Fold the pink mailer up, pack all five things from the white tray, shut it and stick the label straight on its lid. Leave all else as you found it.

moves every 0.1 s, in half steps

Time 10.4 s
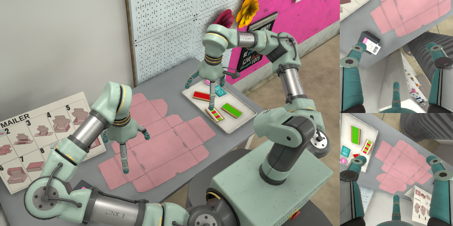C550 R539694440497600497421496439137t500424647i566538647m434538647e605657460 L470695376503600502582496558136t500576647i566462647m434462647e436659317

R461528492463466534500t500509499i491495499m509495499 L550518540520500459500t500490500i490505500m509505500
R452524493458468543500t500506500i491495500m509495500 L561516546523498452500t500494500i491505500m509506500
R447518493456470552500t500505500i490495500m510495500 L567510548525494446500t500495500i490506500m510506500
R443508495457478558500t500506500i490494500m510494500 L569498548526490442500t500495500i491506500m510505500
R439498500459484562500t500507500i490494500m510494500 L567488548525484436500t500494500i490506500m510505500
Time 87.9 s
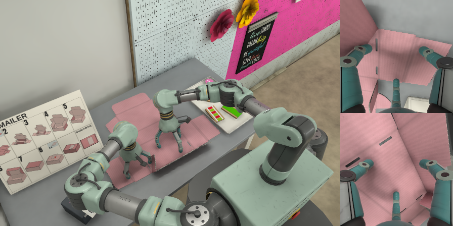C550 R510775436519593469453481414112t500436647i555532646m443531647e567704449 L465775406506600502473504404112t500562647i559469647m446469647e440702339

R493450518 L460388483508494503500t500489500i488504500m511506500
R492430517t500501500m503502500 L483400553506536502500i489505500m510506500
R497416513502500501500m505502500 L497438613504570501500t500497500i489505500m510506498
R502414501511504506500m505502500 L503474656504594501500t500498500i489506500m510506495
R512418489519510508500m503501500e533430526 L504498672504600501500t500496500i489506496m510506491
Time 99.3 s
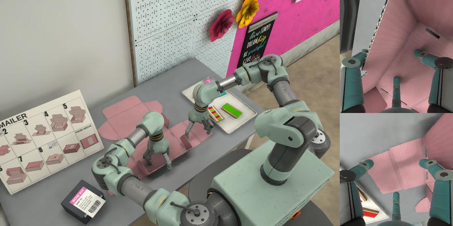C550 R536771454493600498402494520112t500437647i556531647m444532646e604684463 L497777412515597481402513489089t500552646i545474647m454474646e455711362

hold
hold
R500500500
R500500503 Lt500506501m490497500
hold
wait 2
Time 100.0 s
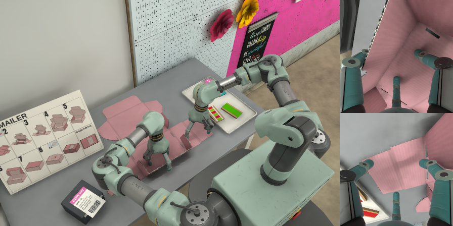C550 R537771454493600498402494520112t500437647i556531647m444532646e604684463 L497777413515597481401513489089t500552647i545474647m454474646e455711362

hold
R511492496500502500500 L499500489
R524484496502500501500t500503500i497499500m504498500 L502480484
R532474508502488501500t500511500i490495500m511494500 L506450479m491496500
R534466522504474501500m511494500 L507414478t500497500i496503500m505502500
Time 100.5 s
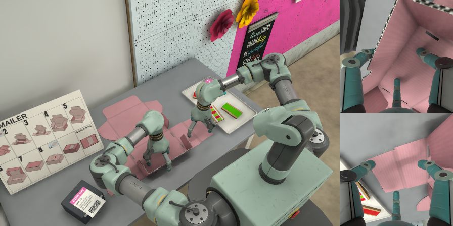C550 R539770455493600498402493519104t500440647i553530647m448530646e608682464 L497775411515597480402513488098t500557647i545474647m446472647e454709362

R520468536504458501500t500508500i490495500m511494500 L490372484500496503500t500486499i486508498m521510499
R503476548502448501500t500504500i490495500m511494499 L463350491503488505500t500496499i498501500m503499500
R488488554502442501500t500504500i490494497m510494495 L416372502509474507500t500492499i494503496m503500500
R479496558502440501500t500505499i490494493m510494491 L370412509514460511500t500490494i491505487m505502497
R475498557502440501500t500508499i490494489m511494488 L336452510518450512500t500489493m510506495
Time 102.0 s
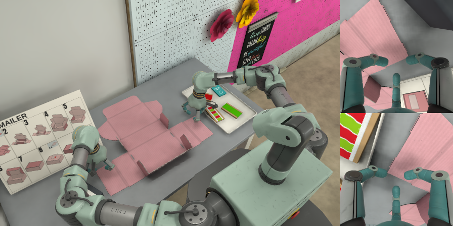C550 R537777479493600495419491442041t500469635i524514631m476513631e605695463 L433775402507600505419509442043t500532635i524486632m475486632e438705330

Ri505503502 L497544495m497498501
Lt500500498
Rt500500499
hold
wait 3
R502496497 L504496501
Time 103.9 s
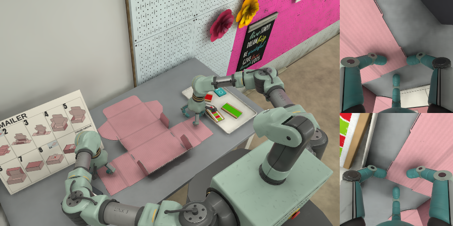C550 R536782478493600496419492442047t500468633i527516632m473515632e604698462 L432783404506600505419508442047t500532632i527485632m473484632e440710332

R489498488498500503500 L517500508502502497500i500499501
R493492492494500508500 L512494504506502492500
R496482492490500513500 L512484502511500486500t500497501
R498470493484500523500 L509470502516500477500
R498456493479500529500t500504498 L510456503521500471500t500494500
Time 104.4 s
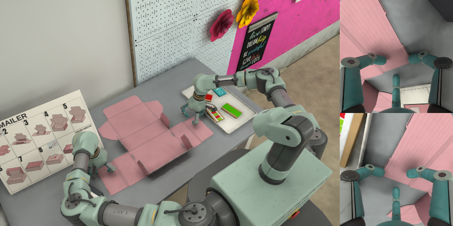C550 R535781477488599491419485443050t500464634i527516632m473515632e606698462 L433781405512599509420515443050t500536634i527484633m473484632e439710331

R493444489480500528500t500506497 L513442506521500471500t500493498
R484434485483498525500t500508497 L521434509519500477500t500492498
R472426475t500509497 L536428519t500491496
R458426466t500510497e481466505 L550426527507502491500t500489496
R439434454t500510497 L567434541t500488495
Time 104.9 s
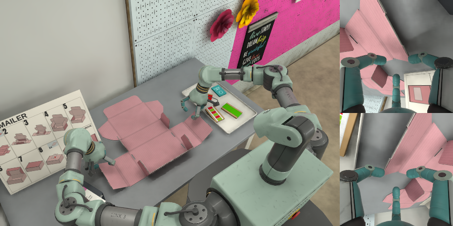C550 R532767475475595483422469445049t500466632i527516632m473515632e612695463 L437767407524595519423531445049t500535633i527484633m473484632e437707327

R426448446498500503500t500510498 L578450547
R430468450t500507499 L573470546t500492499
R449484462t500503501 L555486534500500497500t500498502
R487488487504500495500t500500502 L520490511496500505500t500501503
R524490509509500489500t500498502 L484492485491500511500t500503503
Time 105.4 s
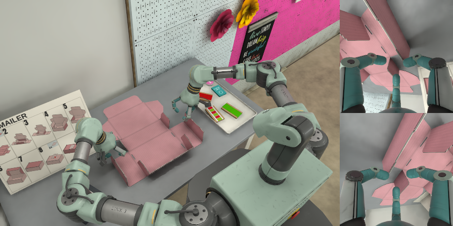C550 R521762468475595482422469445043t500474630i527516632m473515632e604691463 L447762414525595519422531445042t500525630i527484633m473484632e438704332

R556494532514500483500t500497502 L453498463486500517500t500504503
R572504545515500478500t500497502 L436508452485500522500t500505502
R575526550512500482500t500496501 L430528450488500518500t500504501
R569550548508500486500 L435550453492500514500t500503500
R552568534 L450566463
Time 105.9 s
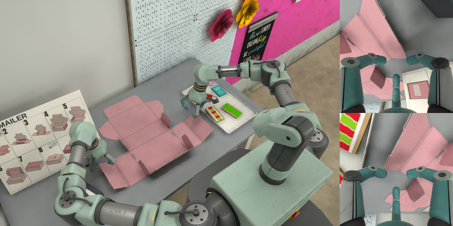C550 R534765476486598490420482443046t500469633i527516632m473515632e608689463 L436766406514598511420518443047t500531633i527484633m473484632e437703330

R534572522t500499500 L468572472
R518554509 L484554482
L495530491499500502500
hold
hold
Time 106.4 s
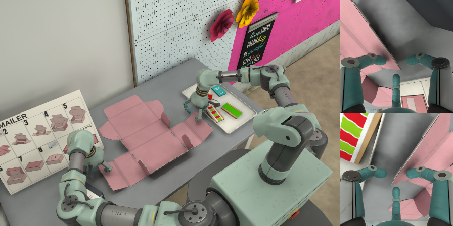C550 R538775479487599491419484443047t500469633i527516632m473515632e610695463 L431776403513599509419516443047t500531633i527484633m473484632e438708328

hold
hold
R501504493493500512500e508510499 L516504500509500489500
R500510487485498522500 L532508502515498478500
R491514480481498531500 L539510508521498471500
R478512473481500531500 L545508518522498469500
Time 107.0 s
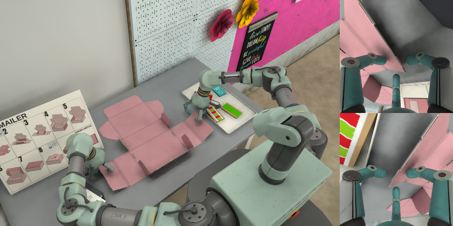C550 R537776478481597486421477443047t500468633i527516632m473515632e613697463 L434777403519597513421523443047t500531633i527484633m473484632e438710326

R465510467484500523500 L550508527517500478500
R455508464491500511500 L553508532509500489500
R449502464501500498500 L555502536500500503500
R451498466510500487500 L552494534492500514500
R457488468516500480500 L545484531485500522500
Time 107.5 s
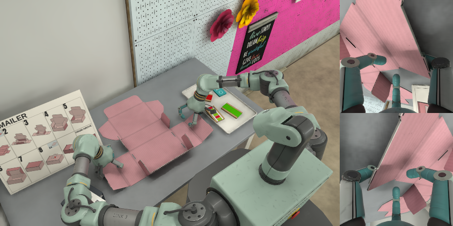C550 R528778471473594480424466445047t500468633i527516632m473515632e609701462 L445778410527594520424534445047t500532633i527484633m473484632e440713328

R466478473519500477500 L537474524483500525500
R473470476516500480500 L529468521485500522500
R476462478512500484500 L525462517489500517500t500499499
R476454478 L523456516493500509500
R475448477 L526448518
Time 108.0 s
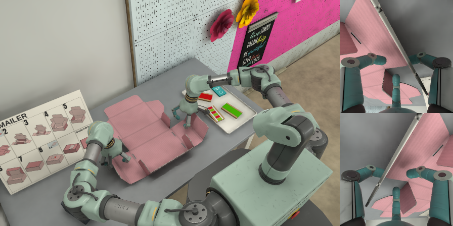C550 R523773467485598490420482442048t500467633i527516632m473515632e599694462 L450773414515598511420518443048t500533633i527484633m473484632e440708337

R467442474t500503499 L534442522
R461438472 L543436526t500497499
R455440467t500504499 L550440530
R450444463e451466491 L556444532t500496499
R452454461496500505500e456474491 L558452533504500495500e510472539
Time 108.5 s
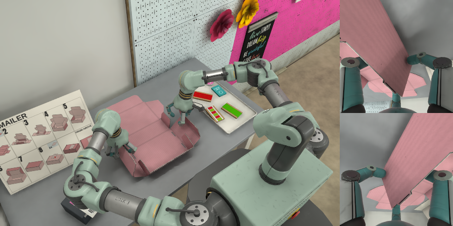C550 R515762462485598491420483442047t500468633i527516632m473515632e593687462 L457762419514599510420517442048t500533633i527484633m473484632e441702343

R453464460493500509500t500503499 L557460535507500491500e511484532
R457472464489500514500 L549468531511500483500
R465478467486500517500 L541476525512500482500
R478484480 L528482517
R493490489 L512488504
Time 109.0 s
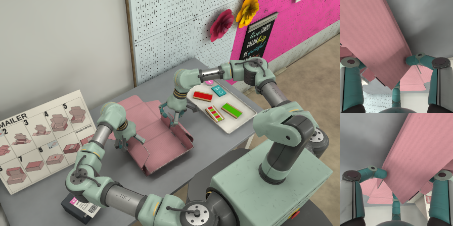C550 R507757455478596484422473444046t500470632i527516632m473515632e589686461 L466756425522596516422527444047t500531632i527484633m473484632e442700346

R521494509501500498500 L484494485499500502500t500499500
R550496527507500491500 L456496465493500509500
R575492547512500484500t500500501 L429492448489500517500t500500501
R588486557515500481500 L416486438487500520500
R588470563514500483500t500499501 L415472437488500518500t500501501
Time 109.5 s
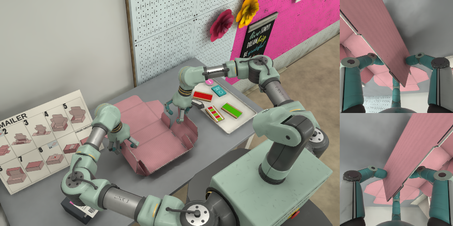C550 R514756460482598488421478443046t500470632i527516632m473515632e595683462 L459756420518598513421522443046t500531633i527484633m473484632e440697341

R580452556510500485500 L421458442489500514500
R563428543508500486500t500499500 L438434456490500513500t500501500
R544414528507500488500 L457420471491500511500
R526428513 L477432484t500500499
R513454506
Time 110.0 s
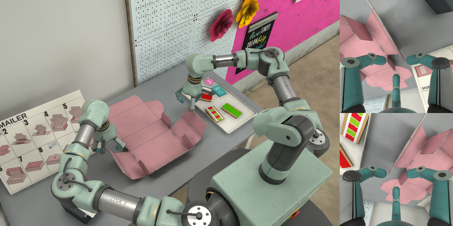C550 R527745470491599494419490442047t500469633i527516632m473515632e602674463 L446746411508599506419511442047t500532633i527484633m473484632e437688337

hold
hold
hold
L501496498
hold
hold
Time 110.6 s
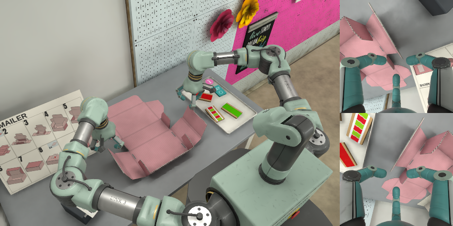C550 R528742470493600495419491442047t500468633i527516632m473515632e602672463 L444742411507600505419509442047t500531632i527484633m473484632e437687337

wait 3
Lt500502502i502499501m498499502
L502496497t500512509i511494509m489494510
Lt500530515i527485515m473485515
Lt500540512i536480512m465480512
Lt500538505i532482505m469482505
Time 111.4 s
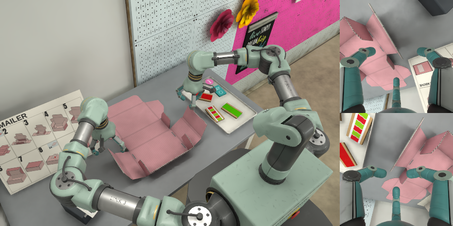C550 R528742470493600495419491442047t500468633i527516632m473515632e602672463 L444742410507600505419509442116t500566648i558467648m443467648e437687336

Li520488499m480488499
L501498498
Lt500503499
hold
Rt500498501i502501502m498502502
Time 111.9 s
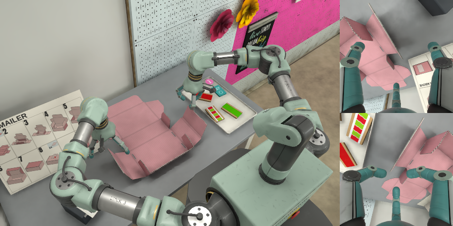C550 R528742470493600495419491442047t500468633i527516632m473515632e602672463 L444742410507600505419509442142t500582647i571459647m429459646e437687336

Rt500488509i511506510m489507510
Rt500472514i527515515m473516515
Rt500462512i535520512m464520512
Rt500467506i531518505m468518505
Rt500478500i520511499m480511499
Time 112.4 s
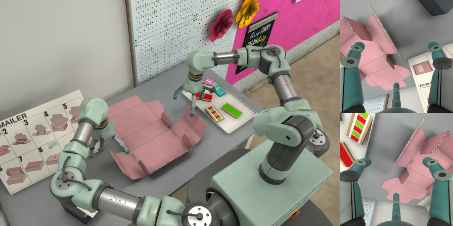C550 R528742470493600495419491442134t500427648i566538648m434538648e602672463 L444742410507600505419509442142t500582647i571459647m429459646e437687336

Rt500487498
Rt500493499
Rm499501500
R496498492t500508501i495497500m505497500 L503496502500504503500t500494500i495503500m506503500
R477498471501500498500t500513500i489494500m511494500 L506494512500518503500t500488500i489506500m511506500
